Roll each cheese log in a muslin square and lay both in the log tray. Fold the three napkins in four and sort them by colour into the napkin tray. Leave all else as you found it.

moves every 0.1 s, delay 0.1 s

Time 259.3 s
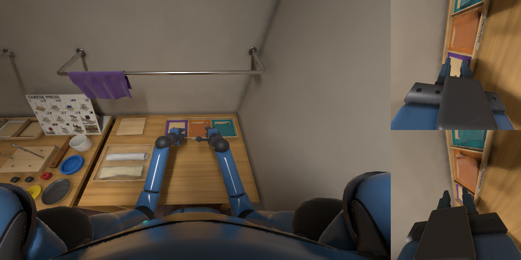C553 R515667372477553582512585449031e550655248 L476673373532558575499579439026e444655250

R490485489508496501500 L476481482510493508500
R494492493505497501500 L476482483509494507500
R497497497 L478486485508495506500
R499499499500500500504 L482489488507495505500
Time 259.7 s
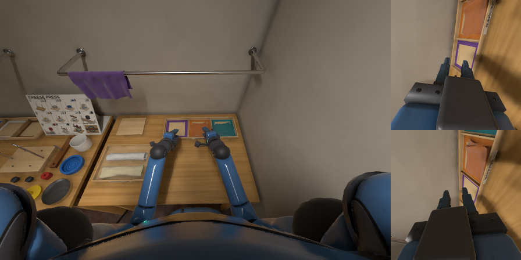C553 R511662368472544585514590458031e552655243 L466665365519549585495587451030e442655237

R500500500500500500500 L488492492505496504500
L493495495503498502504
R500500500 L497498498
R500500500500500500503
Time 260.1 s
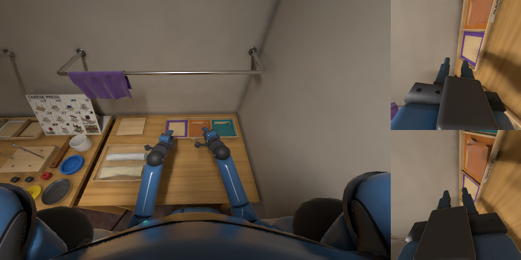C553 R511662367472544585514590459031e552655243 L461662362513544589493590456030e442655233

R500500500500500500497 L500500500
R500500500
hold
hold
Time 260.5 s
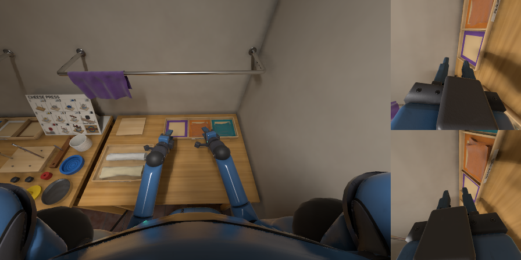C553 R511662367472544585514590458032e552655243 L461662362513544589493590456034e442655233

L500500500
L500500500500500500503
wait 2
B501500504
L500500500500500500494 B502501515
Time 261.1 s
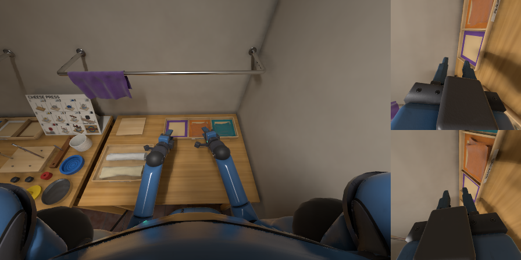C553 R511662367472544585514590459032e551655243 L461662362513544589493590456037e442655233

B504502530
B505502544
B506502556
L499500500 B507503565
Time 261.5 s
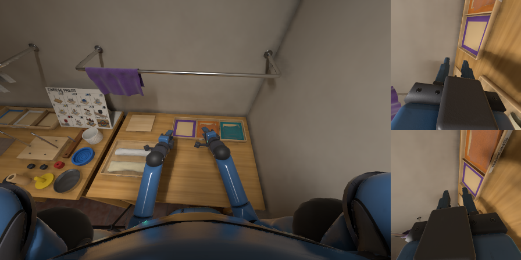C553 R511662367472544585514590458032e551655243 L461662362513544589493590456031e442655232

B508504569
B507504568
B507503564
B506503557
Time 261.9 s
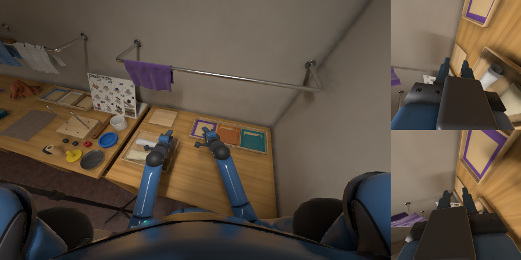C553 R511662367472544585514590458032e552655243 L461662362513544589493590456031e442655232

B505502546
B503501531
B502501516
hold
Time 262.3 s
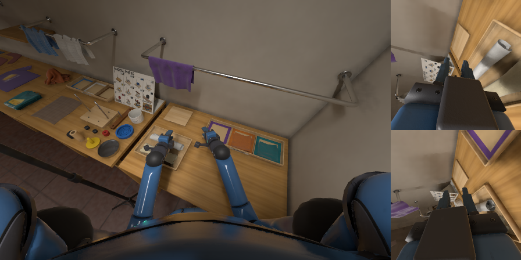C553 R511662367472544585514590458032e552655243 L461662362513544589493590456031e442655232

hold
R499498501501500501504 L499498503501500500505 B500500500
R498496502503500501500 L498496507503500500500
R496493503506499502500 L495493514506499500500
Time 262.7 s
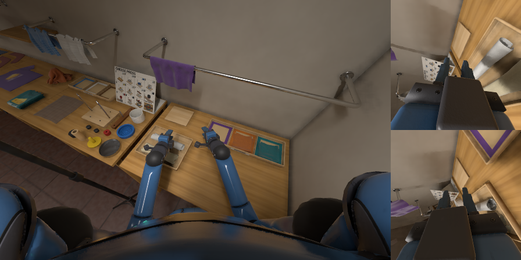C553 R511661368471542586513591460032e551655243 L460661363513542590493591458031e442655233

R494490504509499503509 L493490520509498499510
R492486507512499504500 L492486526512497498500
R490484509514498505504 L490483530515497498504
R489482511515498505500 L489482532516497499500
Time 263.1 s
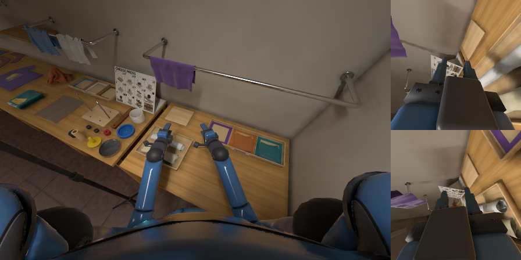C553 R507655371467525591508597477045e552655243 L457656374510526596497597474045e443655240

R487482511515498505504 L488482531516497499503
R486482511515498506500 L488482528516497499500
R486482512515498506503 L487482525517497499503
R485482512516498506500 L488483523517497499500
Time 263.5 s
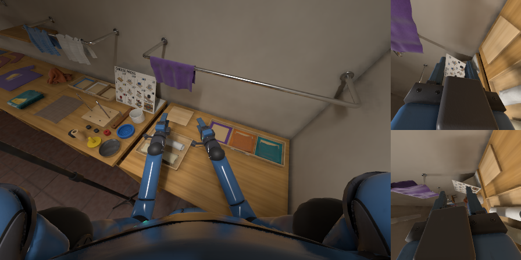C553 R501647376464501593501600499052e550655246 L452648387506501600499600499051e443655249

R483484513515498506503 L488483521516497499503
R481484515515498506500 L487483520516497499500
R481483516515498506500 L486484520516497499500
R483483515515498506500 L487483520516498500500
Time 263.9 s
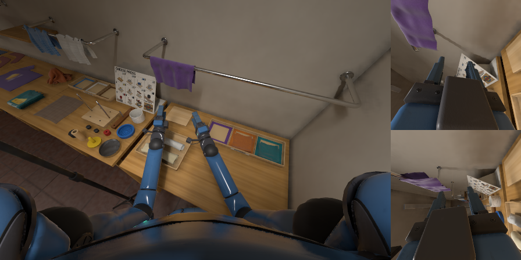C553 R494640382462476590491597522055e546654256 L446640396502476597500597524054e443653259

R485483514515499506500 L489482519516499500503
R489484512513504505500 L492484517514500500500
R493486510511509504505 L495487514511502500500
R496489508508513503500 L496489511509503499500
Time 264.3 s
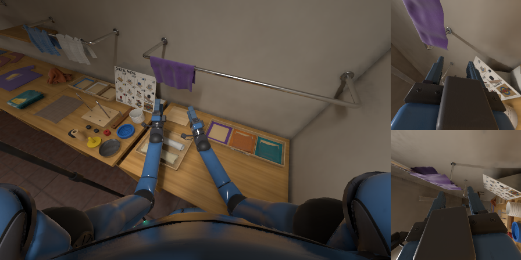C553 R489634388470456584486590542055e541652266 L443634404502457590500590543057e443650272

R498490507507515502500 L497490509507504499500
R498492506506516502500 L497491508506505500500
R498493506506516501500 L498492508506505500500
R498493506505515500500 L498493509506504499500
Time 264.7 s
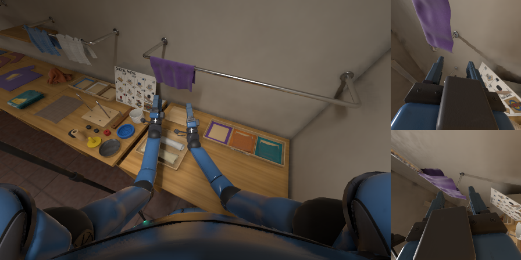C553 R488630391491447584495585553060e534649274 L442630408508447585504585552057e441647280

R498492506505515500500 L498493509506504499500
R498491507506515500500 L498492509506505500500
R498490507507514500503 L498491509506505499500
R498490507507512500500 L498491510506504499500
